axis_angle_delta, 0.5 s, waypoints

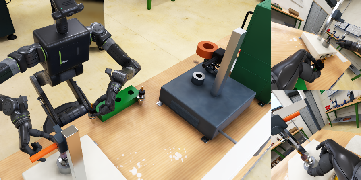R 667 -416 169, 74 52 -44, 57 -82 0, 47, tips 15 4 125, 15 89 125, 6 43 74, -10 40 66, -22 39 59. L 554 -143 93, -23 -87 -44, -97 26 0, 12, tips 14 -28 124, 15 -67 125, 7 -44 63, -10 -41 57, -22 -41 52. Camera 1233 -538 962, -52 51 -68, 66 75 6

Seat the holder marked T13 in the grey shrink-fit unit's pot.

right position: -0.1 0.0 0.0; gripper: 4.6; thumb: -0.1 0.1 0.0; index: 0.0 0.1 0.0; middle: 0.0 0.0 0.1; ring: 0.0 0.0 0.0; little: 0.0 0.0 0.1
left position: 0.0 -0.1 4.6; rotation: -0.49 -0.82 -0.28 0.1; gripper: 0.0; thumb: 0.7 -4.0 -2.0; index: 0.8 3.9 -2.0; middle: 0.0 -0.1 0.0; ring: 0.0 -0.2 -0.2; little: 0.0 -0.1 -0.1
